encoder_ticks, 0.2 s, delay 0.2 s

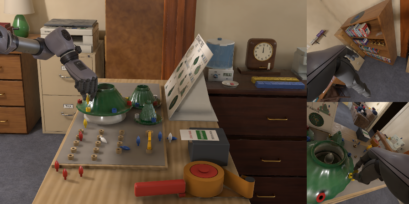R joints -37 8 110 -31 -78 105, 172 -416 976, 2 0 -100, -3 -100 0, 0, tips 16 35 124, 21 56 126, 5 45 63, -12 43 55, -28 40 51. L joints -5 128 127 86 -36 55, 488 386 1467, 0 0 -100, -100 0 0, 96, tips 15 12 123, 26 -105 124, 5 -106 125, -16 -106 122, -40 -102 103. Torso joints 804. Base. Camera -838 -1246 1439, 82 46 -34, 50 -87 3
1625,2144,3297,1697,1159,3246,0,16,35,124,21,56,126,5,45,63,-12,43,55,-28,40,51,1990,3507,3498,3024,1642,2671,96,15,12,123,26,-105,124,5,-106,125,-16,-106,122,-40,-102,103,804,0,0,2048

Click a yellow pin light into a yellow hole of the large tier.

1629,2142,3281,1695,1170,3251,0,20,50,120,20,42,120,5,44,63,-12,42,56,-27,40,51,1990,3507,3497,3024,1642,2670,96,15,12,123,26,-105,124,5,-106,125,-16,-106,122,-40,-102,103,803,0,0,2048
